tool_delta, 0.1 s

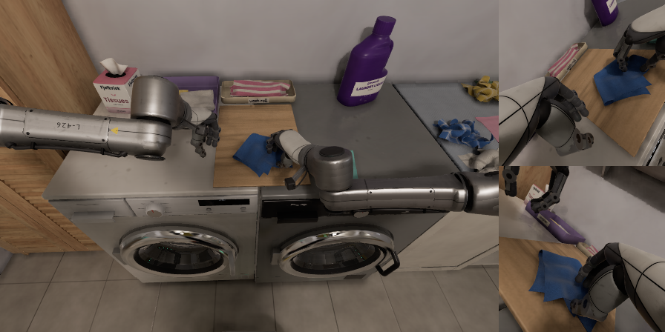R 78 520 489, -19 90 39, -39 -43 81, 29, tips 15 29 134, 25 74 136, 6 74 136, -11 74 131. L -112 455 463, -1 100 -1, -38 -1 -92, 29, tips 15 -28 134, 25 -73 135, 7 -73 135, -11 -74 131. Base. Head 0 49. Camera 552, 0 75 66, 100 0 0

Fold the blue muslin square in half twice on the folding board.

R500499501500500500506t499495501i500500500m500500500r500500500 L500500500500500500501t500500500i500500500m500500500r500500500 B500500500
